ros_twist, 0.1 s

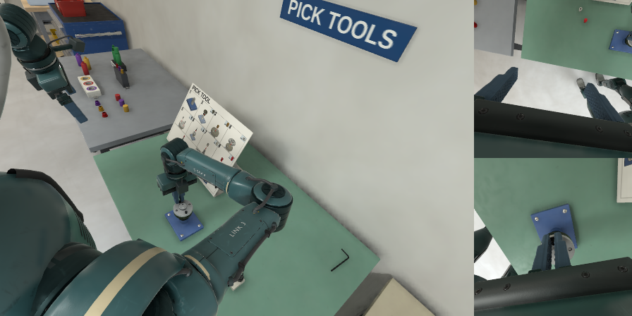R 426 -33 103, -1 0 -100, 83 -56 -1, 7. L 404 254 379, 30 2 -95, -54 -82 -19, 110. Base. Camera 29 -320 747, 71 20 -68, 37 -92 11

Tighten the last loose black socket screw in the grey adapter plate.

right_twist: {linear: {x: 0.004, y: -0.013, z: -0.001}, angular: {x: 0.00, y: 0.02, z: -1.88}}
right_gripper: {position: 0.000}
left_twist: {linear: {x: 0.000, y: 0.000, z: 0.000}, angular: {x: 0.00, y: 0.00, z: 0.00}}
left_gripper: {position: 0.110}
cmd_vel: {linear: {x: 0.000, y: 0.000}, angular: {z: 0.00}}
